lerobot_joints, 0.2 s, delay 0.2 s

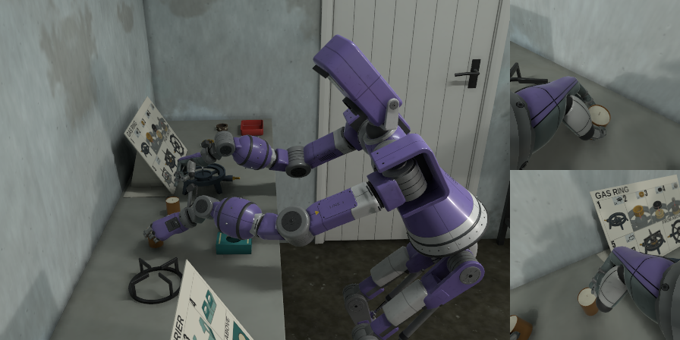R joints 80 22 -22 79 18 -66 76, 749 -203 112, 46 49 -74, 72 -69 0, 0, tips 21 44 80, 18 47 124, 6 44 75, -10 40 66. L joints 94 6 -55 48 13 -41 106, 800 8 54, 48 -59 -65, -77 -64 0, 27, tips 15 -16 124, 15 -73 125, 6 -44 69, -10 -40 61. Torso joints 351. Base. Camera 471 1374 946, 0 -89 -45, -100 1 -3
{"right_j1.pos": 79.7, "right_j2.pos": 21.8, "right_j3.pos": -22.1, "right_j4.pos": 78.5, "right_j5.pos": 18.0, "right_j6.pos": -66.1, "right_j7.pos": 75.5, "right_grip.pos": 0, "right_thumb_x.pos": 21.0, "right_thumb_y.pos": 43.9, "right_thumb_z.pos": 80.3, "right_index_x.pos": 17.7, "right_index_y.pos": 47.1, "right_index_z.pos": 124.3, "right_middle_x.pos": 5.8, "right_middle_y.pos": 43.7, "right_middle_z.pos": 74.5, "right_ring_x.pos": -10.4, "right_ring_y.pos": 40.0, "right_ring_z.pos": 66.4, "left_j1.pos": 93.7, "left_j2.pos": 5.7, "left_j3.pos": -55.4, "left_j4.pos": 47.5, "left_j5.pos": 13.0, "left_j6.pos": -41.3, "left_j7.pos": 105.7, "left_grip.pos": 28, "left_thumb_x.pos": 15.0, "left_thumb_y.pos": -16.5, "left_thumb_z.pos": 124.1, "left_index_x.pos": 15.1, "left_index_y.pos": -73.4, "left_index_z.pos": 125.3, "left_middle_x.pos": 6.4, "left_middle_y.pos": -43.8, "left_middle_z.pos": 69.1, "left_ring_x.pos": -9.9, "left_ring_y.pos": -40.3, "left_ring_z.pos": 61.2, "t1.pos": 350.6, "forward.pos": 0.0, "left.pos": 0.0, "turn_left.pos": 0.0}

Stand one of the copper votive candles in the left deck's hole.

{"right_j1.pos": 79.6, "right_j2.pos": 21.9, "right_j3.pos": -22.1, "right_j4.pos": 78.6, "right_j5.pos": 17.9, "right_j6.pos": -66.1, "right_j7.pos": 75.5, "right_grip.pos": 0, "right_thumb_x.pos": 21.2, "right_thumb_y.pos": 44.6, "right_thumb_z.pos": 79.8, "right_index_x.pos": 17.5, "right_index_y.pos": 48.1, "right_index_z.pos": 125.0, "right_middle_x.pos": 5.8, "right_middle_y.pos": 43.7, "right_middle_z.pos": 74.5, "right_ring_x.pos": -10.4, "right_ring_y.pos": 40.0, "right_ring_z.pos": 66.3, "left_j1.pos": 95.7, "left_j2.pos": 7.9, "left_j3.pos": -55.7, "left_j4.pos": 52.7, "left_j5.pos": 16.3, "left_j6.pos": -45.8, "left_j7.pos": 104.2, "left_grip.pos": 13, "left_thumb_x.pos": 16.2, "left_thumb_y.pos": -34.9, "left_thumb_z.pos": 121.0, "left_index_x.pos": 17.0, "left_index_y.pos": -56.3, "left_index_z.pos": 122.0, "left_middle_x.pos": 6.4, "left_middle_y.pos": -43.8, "left_middle_z.pos": 65.3, "left_ring_x.pos": -9.9, "left_ring_y.pos": -41.3, "left_ring_z.pos": 57.6, "t1.pos": 350.8, "forward.pos": 0.0, "left.pos": 0.1, "turn_left.pos": 0.0}
